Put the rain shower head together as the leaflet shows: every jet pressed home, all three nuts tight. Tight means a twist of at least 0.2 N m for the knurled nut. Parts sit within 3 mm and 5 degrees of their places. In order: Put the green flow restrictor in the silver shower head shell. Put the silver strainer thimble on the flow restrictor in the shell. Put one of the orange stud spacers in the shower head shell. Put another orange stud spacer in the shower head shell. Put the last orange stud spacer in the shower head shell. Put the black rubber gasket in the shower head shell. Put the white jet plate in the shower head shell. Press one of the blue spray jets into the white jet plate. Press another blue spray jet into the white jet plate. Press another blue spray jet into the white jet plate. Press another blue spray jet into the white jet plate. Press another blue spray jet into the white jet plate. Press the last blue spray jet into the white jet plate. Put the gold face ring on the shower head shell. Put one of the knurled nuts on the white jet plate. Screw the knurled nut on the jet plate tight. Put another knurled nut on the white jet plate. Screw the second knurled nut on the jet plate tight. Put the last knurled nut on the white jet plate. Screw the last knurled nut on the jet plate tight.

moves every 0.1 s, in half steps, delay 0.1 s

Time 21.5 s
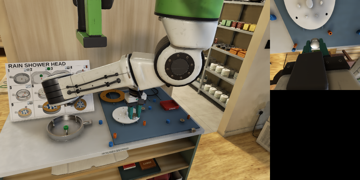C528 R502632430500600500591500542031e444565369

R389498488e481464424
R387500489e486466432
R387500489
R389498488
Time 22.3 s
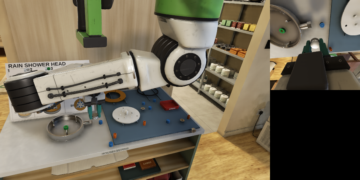C528 R454632425500600500591500542031e440553346

R390508490
R399520490
R410532491e503510503
R437540494e502514509
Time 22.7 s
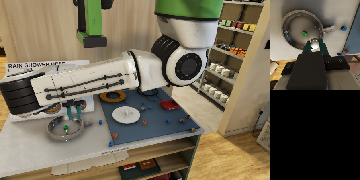C528 R432635423501600500591499542031e441555344

R465542496e504518510
R487528498
hold
hold
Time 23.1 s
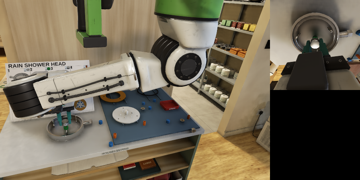C528 R425642422500600500591500542031e441557345

hold
R503508500
R503516500
R501520502
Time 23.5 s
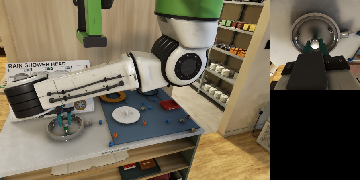C528 R425644422500600500591500542031e441558346

R500516500
R500514500
R500514500
R500514500
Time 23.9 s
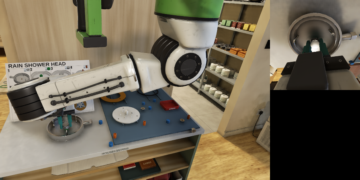C528 R425647422500600500591500542031e442560346

R500510500
R500504500
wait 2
R502500499500500500515
R502500499500500500513
hold
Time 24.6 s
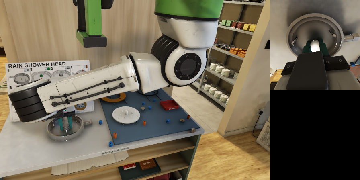C528 R425649422500600500591500542031e442561347

hold
R500500500
hold
R500486500
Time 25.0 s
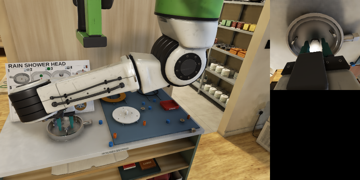C528 R425649422500600500591500542044e442561347

R500460500
R510438499
R531428496e490456479
R557438493e493462477
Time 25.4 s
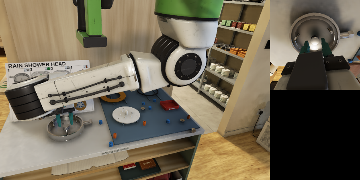C528 R426641422500600500591500542044e441558345

R579460487e499480477
R594482487e502492477
R600494484
R600498484
